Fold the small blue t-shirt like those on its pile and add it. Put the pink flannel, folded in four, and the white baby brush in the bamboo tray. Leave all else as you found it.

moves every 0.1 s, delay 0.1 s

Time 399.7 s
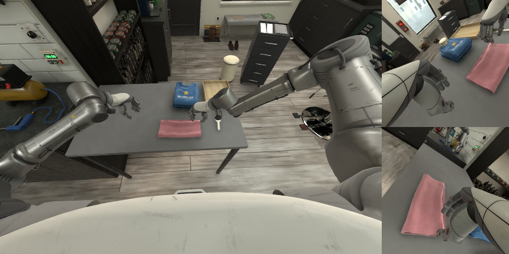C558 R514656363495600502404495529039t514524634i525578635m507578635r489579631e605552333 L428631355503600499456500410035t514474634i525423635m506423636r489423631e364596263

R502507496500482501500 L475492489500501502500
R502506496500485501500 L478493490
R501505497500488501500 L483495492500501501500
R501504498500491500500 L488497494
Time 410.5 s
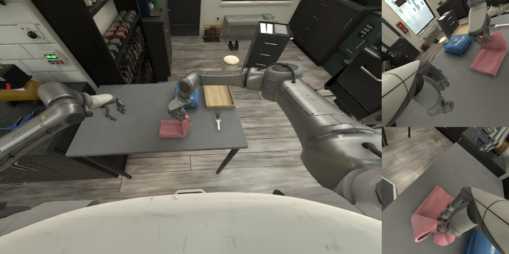C558 R488649360529596501404529497003t516534636i527551635m508555636r489551632e579571339 L414627350500600500454500411035t514474634i525423635m506423636r489423631e356586253

R475501499500501489500t504532488
R476504499501501488500t504532488
R477506499501501488500t504532488
R478508499501500489500t504532488
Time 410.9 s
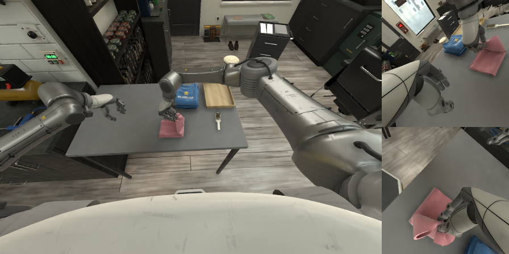C558 R478650360545589500411545498003t516534636i526551635m508555635r489551632e559568340 L414627350500600500454500411035t514474634i525423635m506423636r489423631e356586253

R479509499501500489500t504532488
R480512499501501489500t504532489
R481513499501501489500t504532489
R483514499501500490500t504533489
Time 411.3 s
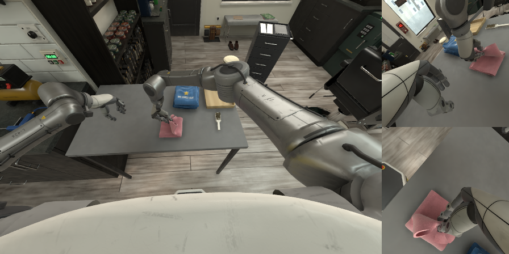C558 R470655361559581499419559499002t516534636i526551635m507554635r489551632e538569337 L414627350500600500454500411035t514474634i525423635m506423636r489423631e357586253

R486514499501500491500t504533488
R490512499501500493500t504533488m498492497
R495508498501500495500t504533488
R499504498t504533488
